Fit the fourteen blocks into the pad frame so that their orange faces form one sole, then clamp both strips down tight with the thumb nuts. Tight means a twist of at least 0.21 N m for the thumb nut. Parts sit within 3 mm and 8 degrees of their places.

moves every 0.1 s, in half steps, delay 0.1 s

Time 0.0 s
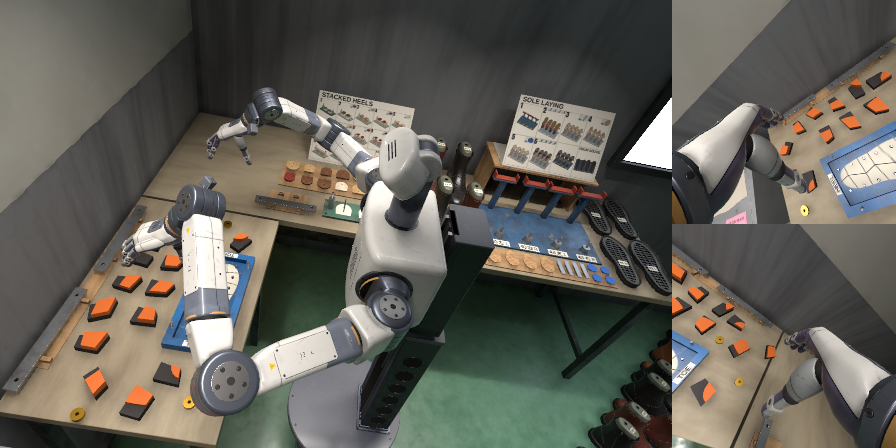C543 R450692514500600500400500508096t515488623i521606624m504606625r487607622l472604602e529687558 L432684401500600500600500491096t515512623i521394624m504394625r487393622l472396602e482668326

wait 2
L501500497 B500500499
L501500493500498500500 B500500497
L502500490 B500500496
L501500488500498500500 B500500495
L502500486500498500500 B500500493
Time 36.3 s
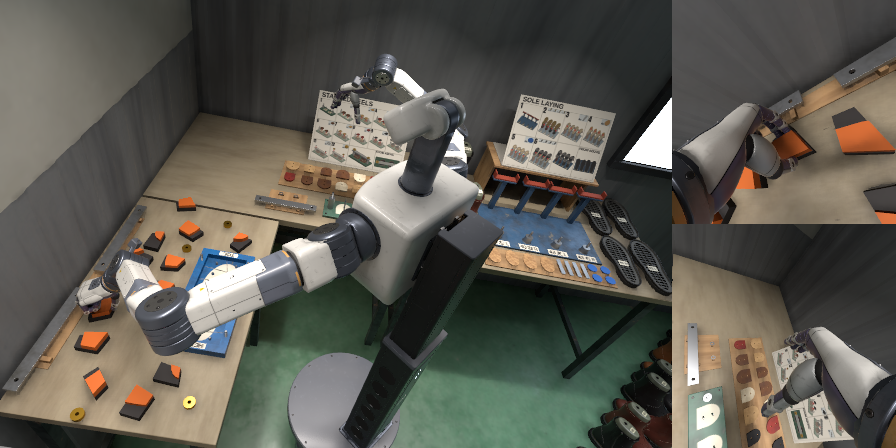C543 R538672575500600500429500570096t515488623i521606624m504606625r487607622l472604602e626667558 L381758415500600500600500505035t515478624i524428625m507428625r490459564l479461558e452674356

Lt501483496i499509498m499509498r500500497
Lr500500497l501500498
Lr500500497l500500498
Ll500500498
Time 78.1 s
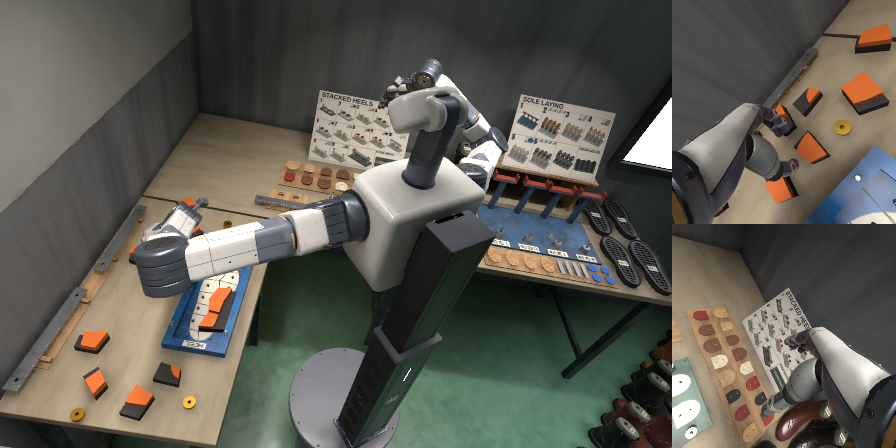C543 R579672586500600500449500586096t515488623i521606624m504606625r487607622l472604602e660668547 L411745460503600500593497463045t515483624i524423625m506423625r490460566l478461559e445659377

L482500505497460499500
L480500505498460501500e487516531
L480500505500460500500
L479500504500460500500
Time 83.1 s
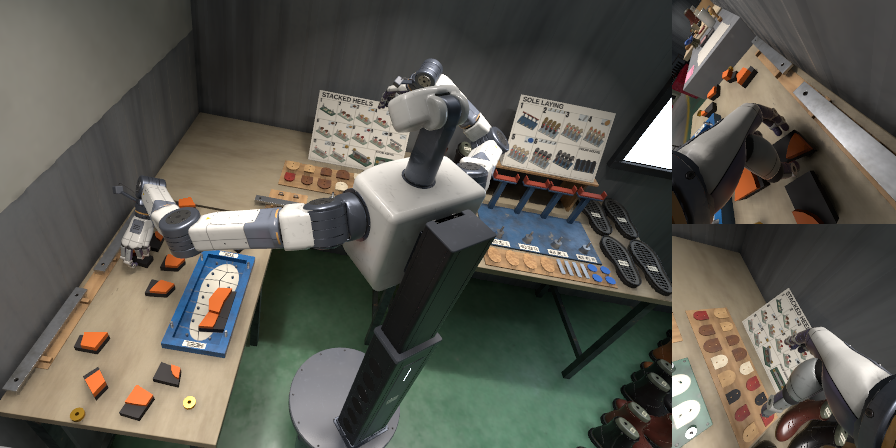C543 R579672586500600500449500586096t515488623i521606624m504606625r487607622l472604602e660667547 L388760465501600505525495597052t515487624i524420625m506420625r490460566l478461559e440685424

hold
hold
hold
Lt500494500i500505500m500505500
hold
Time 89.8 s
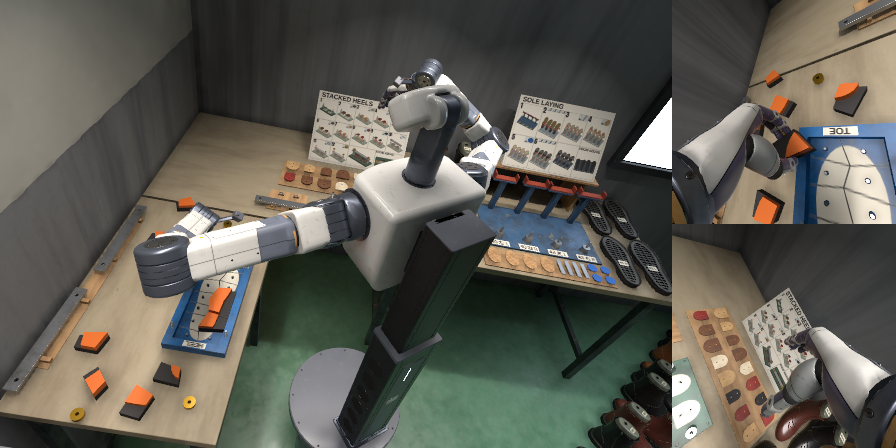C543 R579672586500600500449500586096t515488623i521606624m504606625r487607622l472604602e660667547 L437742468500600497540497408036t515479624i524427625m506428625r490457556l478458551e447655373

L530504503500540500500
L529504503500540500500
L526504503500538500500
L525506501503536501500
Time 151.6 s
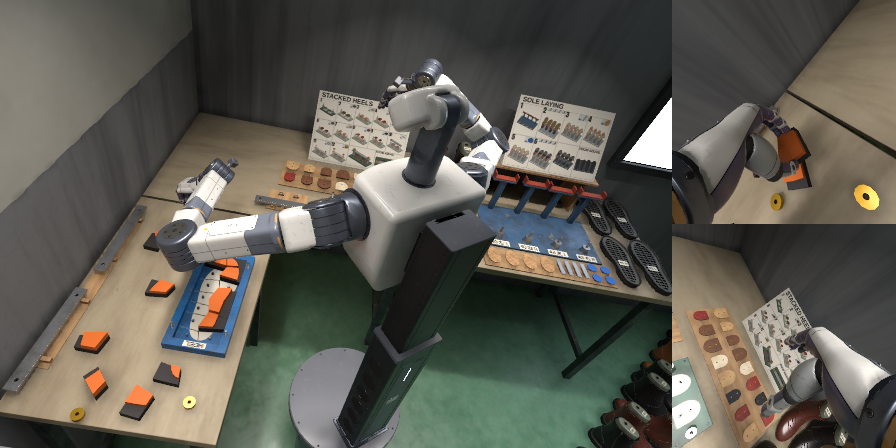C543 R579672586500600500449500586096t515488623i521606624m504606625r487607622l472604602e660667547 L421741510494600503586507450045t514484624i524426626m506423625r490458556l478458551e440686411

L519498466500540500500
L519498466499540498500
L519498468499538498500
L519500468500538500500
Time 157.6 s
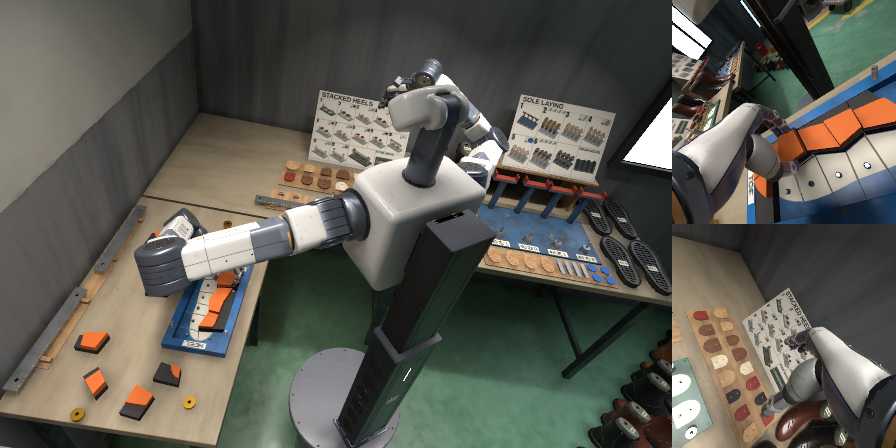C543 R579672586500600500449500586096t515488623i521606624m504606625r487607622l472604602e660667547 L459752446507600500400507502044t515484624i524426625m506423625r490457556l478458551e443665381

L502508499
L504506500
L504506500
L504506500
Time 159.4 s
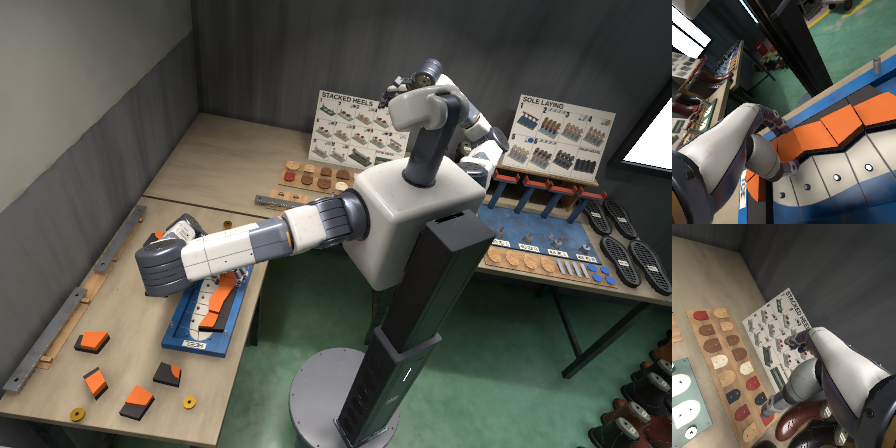C543 R579672586500600500449500586096t515488623i521606624m504606625r487607622l472604602e660667547 L461757446507600500400507502044t515484624i524426625m506423625r490457556l478458551e443668383

L500502500t500482497m500508498
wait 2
Lt500484498i499507499m500507499
Lt500494499i500503499m500503499
Lt500501500i500499500m500499500
Lt500503500i500497500m500497500
Lt500504500i500496500m500496500
Lt500508500i500488500m500491500r500502504l500502503
Lt500506500i500487500m500490500r500501503l500501503
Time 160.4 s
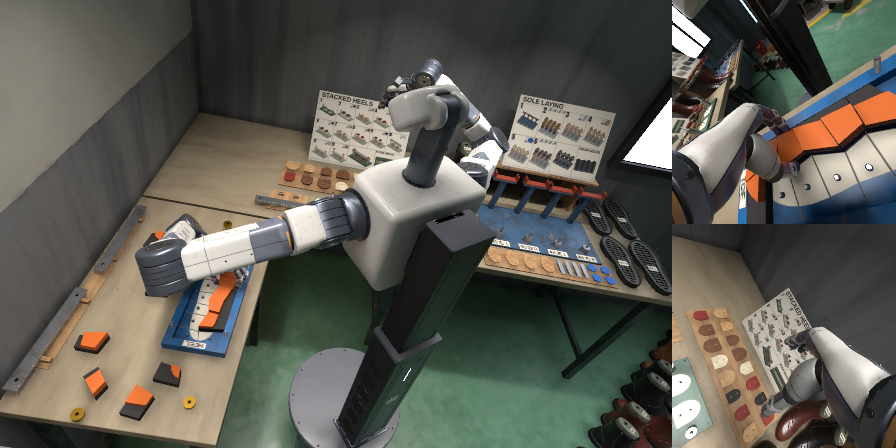C543 R579672586500600500449500586096t515488623i521606624m504606625r487607622l472604602e660667547 L460757446507600500400507502052t515488624i524423625m506420625r490457556l478458551e443668383

Lt500503500i500486500m500491500r500502506l501502506
Li500486500m500494500r500500504l500501503
Li500485499m500501500r500501503l500500503
Li500484499m500504500r500500502l500500502
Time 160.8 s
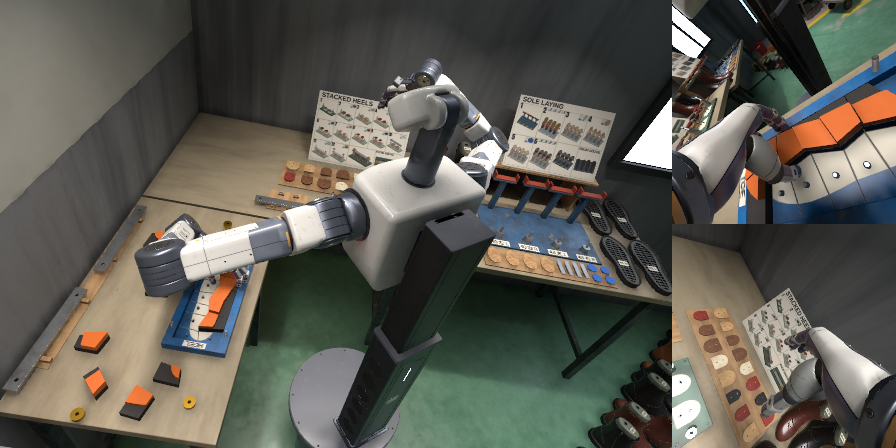C543 R579672586501600500449500586096t515488623i521606624m504606625r487607622l472604602e660667547 L460757446507600500400507502063t515493624i523420625m506410625r490459562l478460556e443668383

Li501483499r500500502
Li501501500r500500502l500500501
Li500508501r500500502l500500501
Li500508501l501501501
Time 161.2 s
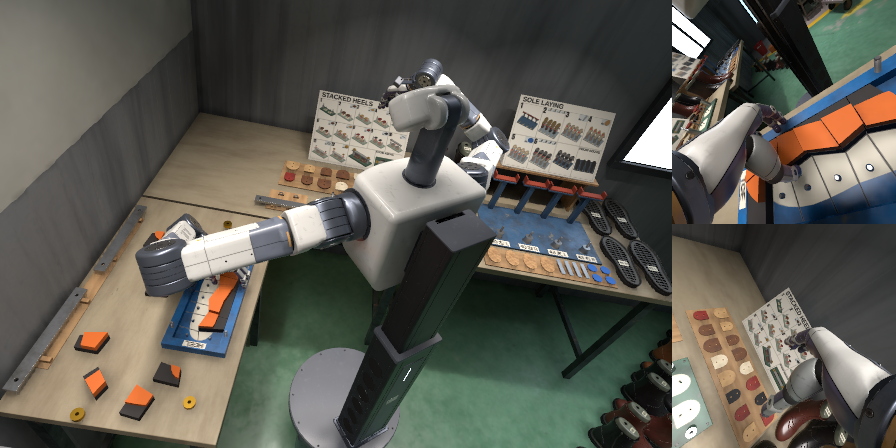C543 R579672586500600500449500586096t515488623i521606624m504606625r487607622l472604602e660667547 L461757446507600500400507502067t515493624i524408625m506413625r490459564l478460558e443668383

Lr500500501l501501501
L500498500t500498500i500501500m500501500
L500492500t501493500i500502500m500504500r500500499l500500499
L500482500t501486499i499506500m500507499r500500497l500500498
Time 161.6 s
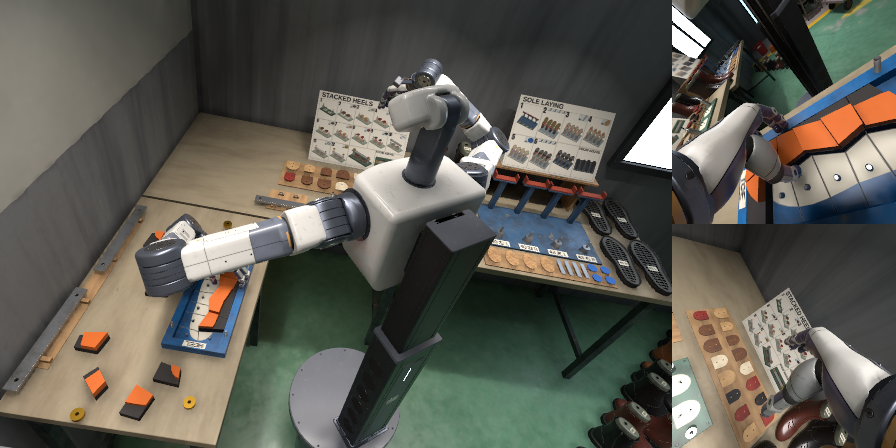C543 R579672586500600500449500586096t515488623i521606624m504606625r487607622l472604602e660667547 L461757446507600500400507502063t515492624i524413626m506414625r490460566l479461559e443667382

L500470500t500501500i500501500m500500501r500500501l500500501
L499464498500496500500m500497500l500500501
L493462499500486500500
L487468497500476500500m500499500
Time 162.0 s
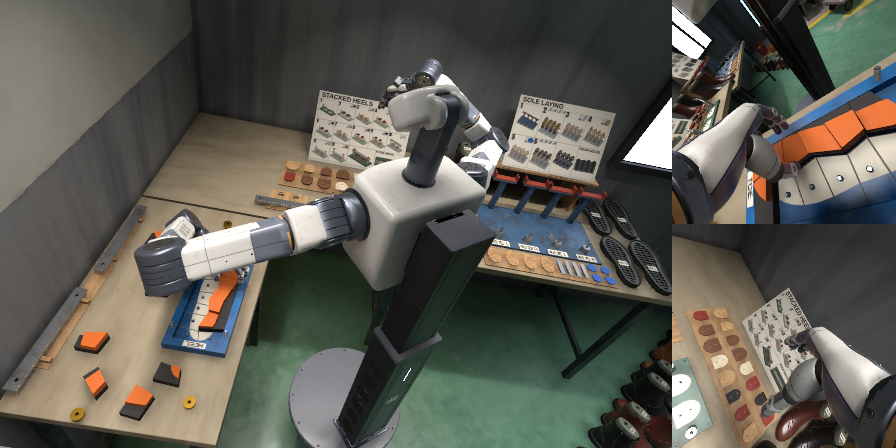C543 R579672586500600500449500586096t515488623i521606624m504606625r487607622l472604602e660667547 L460750445507600500400507500059t515490624i524415626m506415625r490460566l479461559e444663380

L480480497500468500500
L478488496500464500500
L477492494500462500500
L477494494500460500500
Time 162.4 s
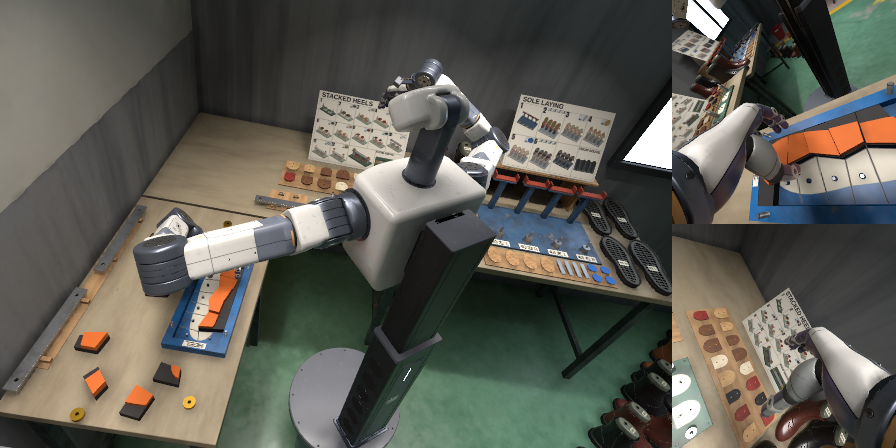C543 R579672586500600500449500586096t515488623i521606624m504606625r487607622l472604602e660667547 L457746445506600502402507480061t515491624i524415626m506415625r490460566l479461559e445658377

L477498494500460500500e513476478
L477498494500462500500
L478498496501462502500
L478498496501460502500
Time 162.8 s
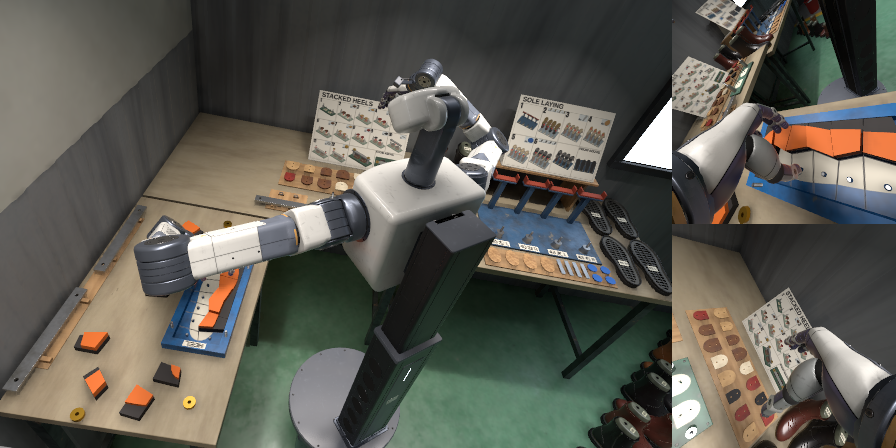C543 R579672586500600500449500586096t515488623i521606624m504606625r487607622l472604602e660667547 L451746444506600503413506451061t515491624i524415626m506415625r490460566l479461559e449651372

L479500495500460500500
L478500496500460500500
L478500496500462500500
L479500497501462502500
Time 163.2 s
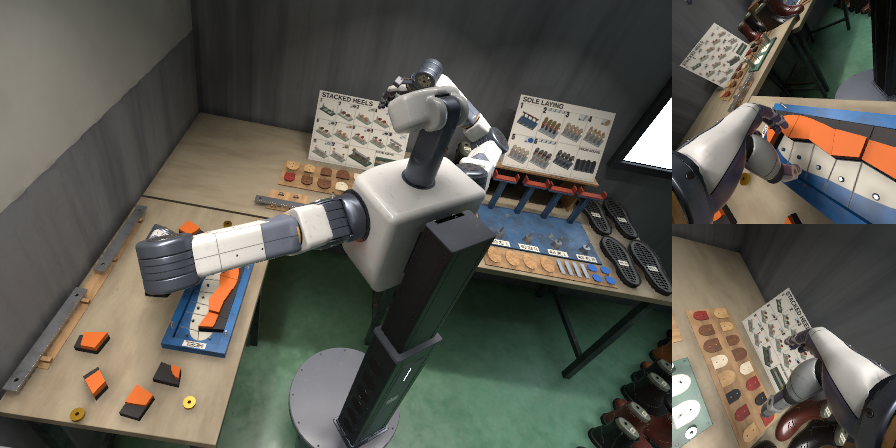C543 R579672586500600500449500586096t515488623i521606624m504606625r487607622l472604602e660667547 L447746443504600504431506428061t515491624i524415626m506415625r490460566l479461559e451647369

L478498496501460502500
L480498497500460500500
L478500496500460500500
L479500497500462500500
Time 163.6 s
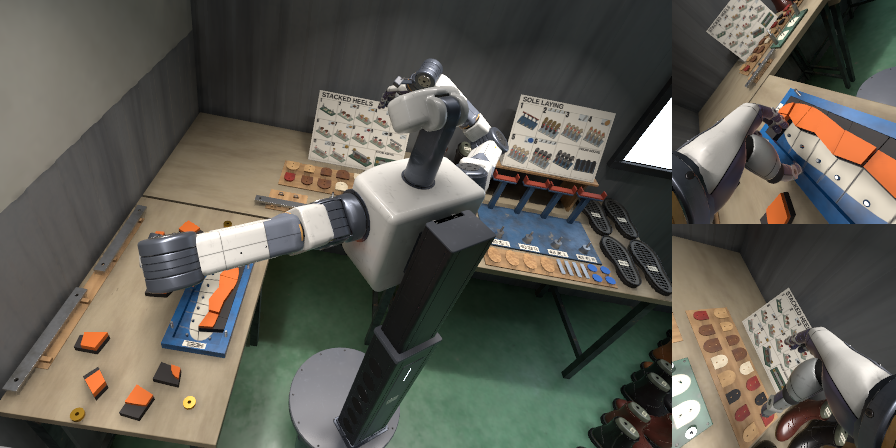C543 R579672586500600500449500586096t515488623i521606624m504606625r487607622l472604602e660667547 L442745442503600505454506412061t515491624i524415626m506415625r490460566l479461559e453643367

L478500496500462500500e513496482
L479500497500462500500
L477500498499460503500e514504479
L478502496498460501500
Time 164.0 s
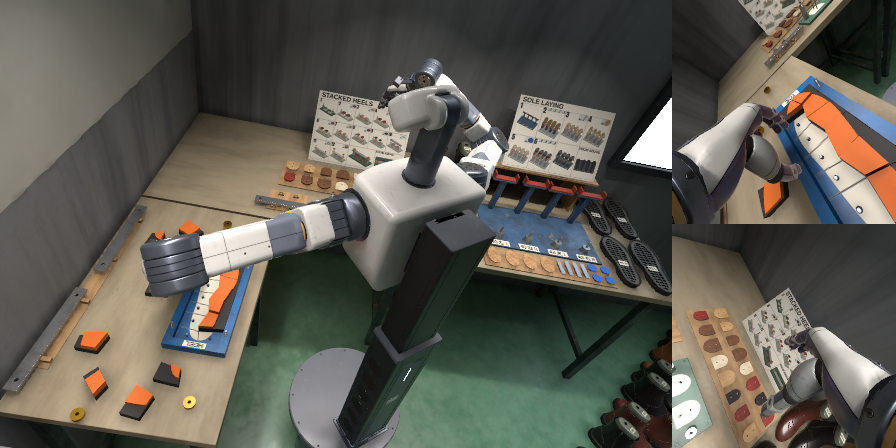C543 R579672586500600500449500586096t515488623i521606624m504606625r487607622l472604602e660667547 L437745442501600505480506402061t515491624i524415626m506415625r490460566l479461559e456642363

L478500496501460502500e513500487
L478502493500462500500
L476498497500462500500
L479498497500462500500
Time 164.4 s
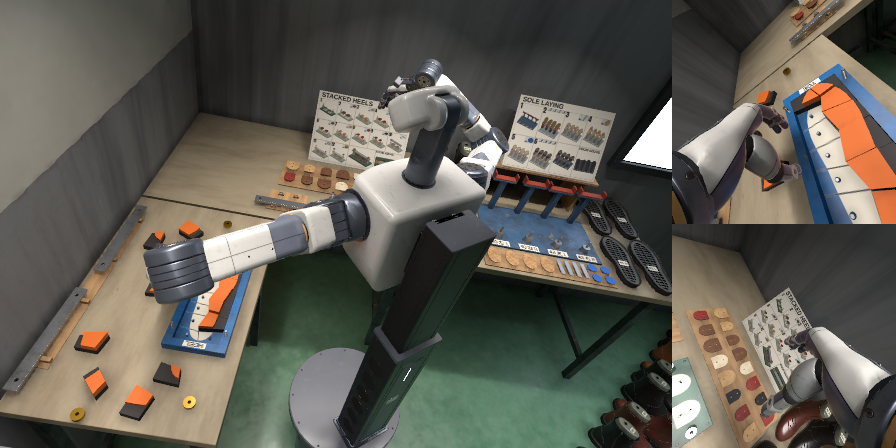C543 R579672586500600500449500586096t515488623i521606624m504606625r487607622l472604602e660667547 L433746441499600505505505400061t515491624i524415626m506415625r490460566l479461559e458642362

L479500497500460500500
L478500496498460501500
L478500496498462501500e481462541
L478502496500462500500e478462549
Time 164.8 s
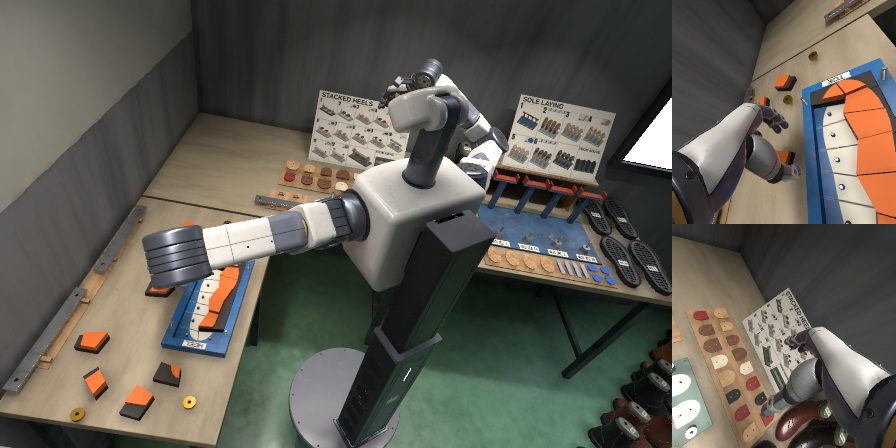C543 R579672586500600500449500586096t515488623i521606624m504606625r487607622l472604602e660667547 L427745440498600504536505407061t515491624i524415626m506415625r490460566l479461559e455634368

L476500497500462500500
L476500497500460500500e477466556
L476500497500460500500e478470558
L478502496500460500500e477474561
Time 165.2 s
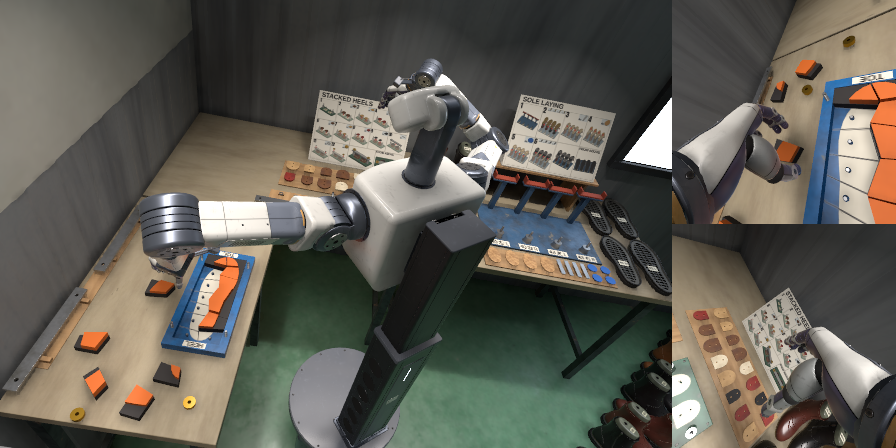C543 R579672586501600500449500586096t515488623i521606624m504606625r487607622l472604602e660667547 L422745439497600504560505420061t515491624i524415626m506415625r490460566l479461559e450627379

L478504496500460500500e480480562
L478504496498462501500e482482563
L478504496498462501500e483482576
L478504496500462500500e479476605
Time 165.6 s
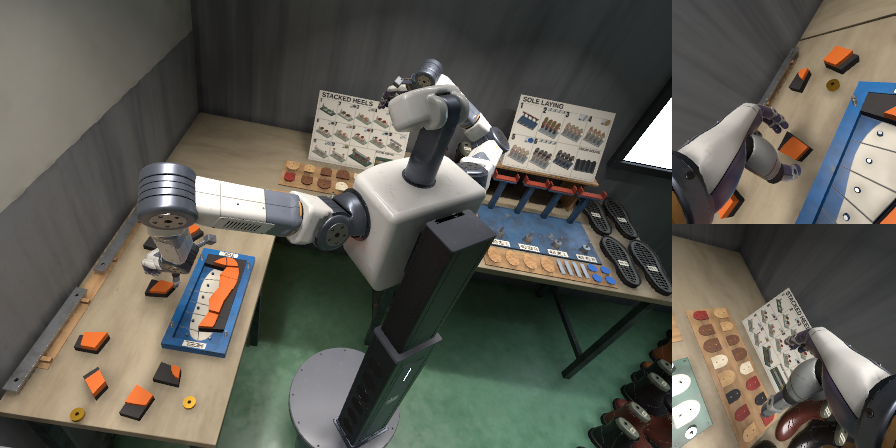C543 R579672586501600500449500586096t515488623i521606624m504606625r487607622l472604602e660667547 L417746438496600502580505440061t515491624i524415626m506415625r490460566l479461559e446623392

L480508497500466500500e482478632
L487516500500474500500e485494629
L492528502500484500500e487514594
L496530500500492500500
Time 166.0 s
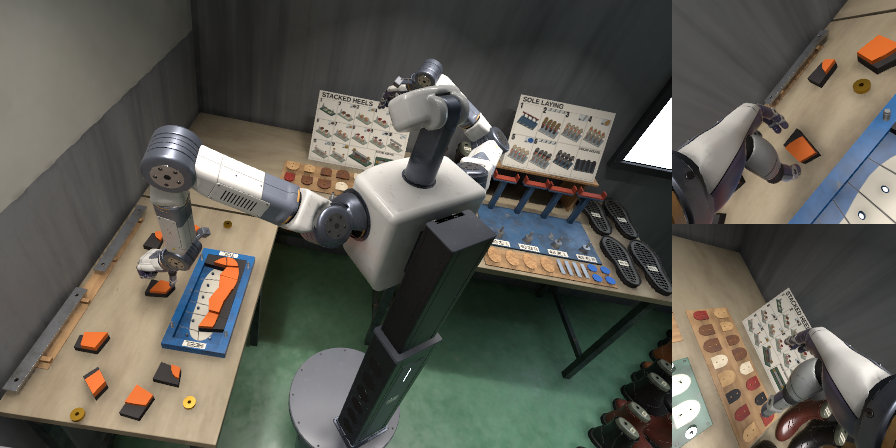C543 R579672587501600500449500586096t515488623i521606624m504606625r487607622l472604602e660667547 L414748437496600502591505459061t515491624i524415626m506415625r490460566l479461559e443622416

L498526496e490524521
L500516496
hold
hold
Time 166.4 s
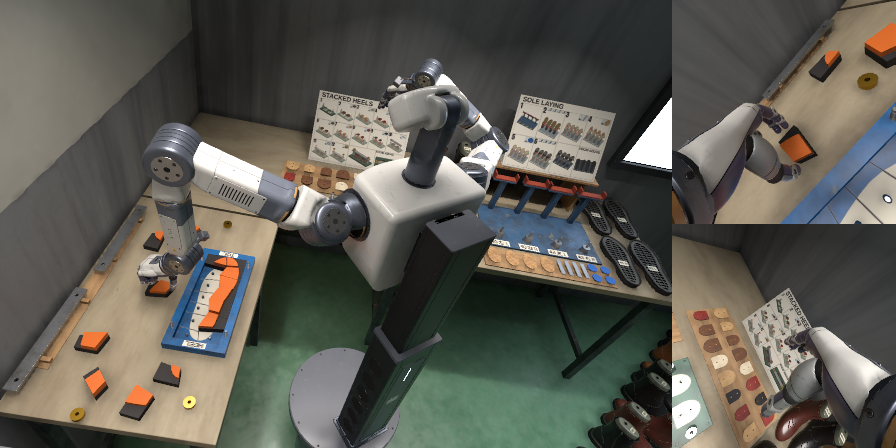C543 R579672586500600500449500586096t515488623i521606624m504606625r487607622l472604602e660667547 L414753437496600502592505461061t515491624i524415626m506415625r490460566l479461559e441626418

hold
L500500500
hold
R500492500e500492500 L500492500e501492502
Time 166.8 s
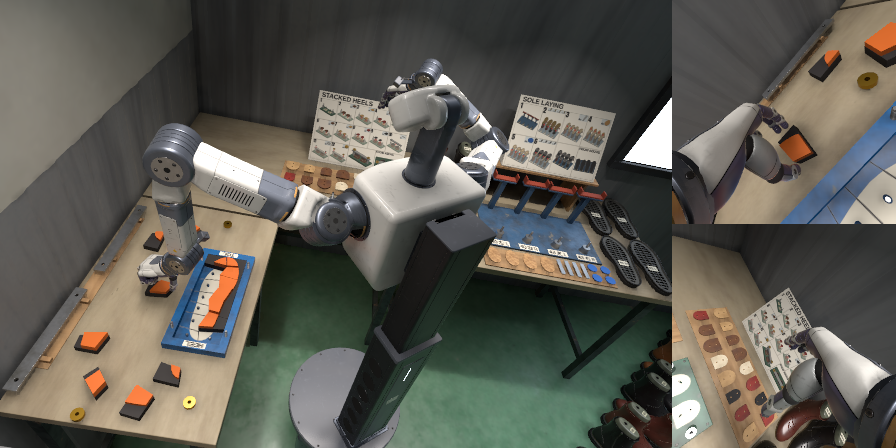C543 R579672586500600500449500586096t515488623i521606624m504606625r487607622l472604602e660667547 L414753437496600502592505461061t515491624i524415626m506415625r490460566l479461559e441626418

R500478500e500478500 L500478500e501478502
R500460500e498464501 L500460500e503460501
R500448500e495456503 L500448500e504448500
R500450500e496456502 L500452500e503450501
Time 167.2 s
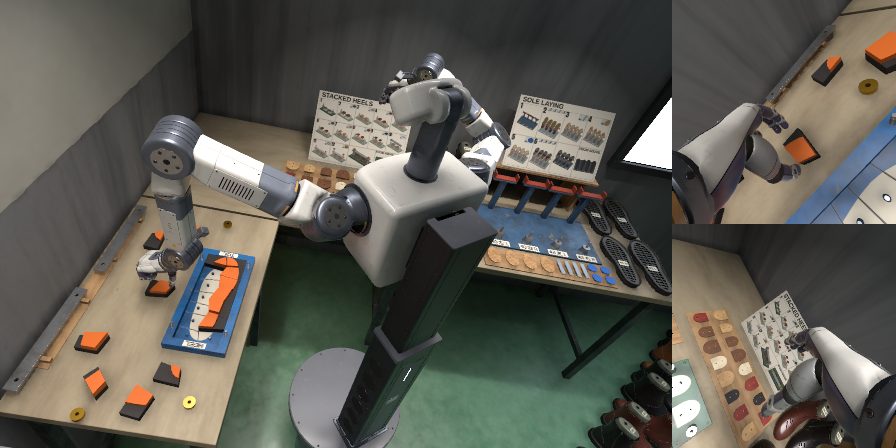C543 R579665586501600500450500586096t515488623i521606624m504606625r487607622l472604602e659661547 L413746437496600502592505461061t515491624i524415626m506415625r490460566l479461559e442618419

R500456500e500458500 L502458499e500458500
R500460500e500460500 L500460500e500460500
R500464500e502460499 L500462500e499462498
R500474500e505464497 L500474500e493472499
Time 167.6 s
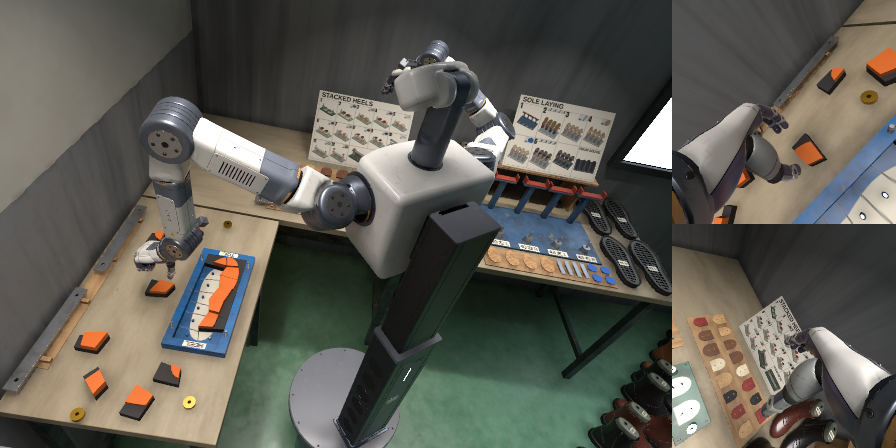C543 R579657586500600500449500586096t515488623i521606624m504606625r487607622l472604602e659654547 L413738437496600502592505461061t515491624i524415626m506415625r490460566l479461559e442612419

hold
hold
hold
hold
